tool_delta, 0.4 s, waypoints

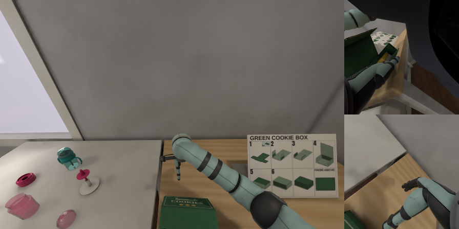R 22 501 352, 1 96 -29, 0 29 96, 81, tips 13 -10 103, 18 89 104, 3 90 105. L -50 656 112, 21 97 10, -88 24 -41, 28, tips 47 -87 62, 23 -122 80, 5 -133 80. Base. Camera 1382, -1 48 87, 100 2 0

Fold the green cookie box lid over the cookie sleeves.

R500501500500500500500t500500500i500500500m500500500 L467479507499500500498t500500500i500500500m498506507 B500500500
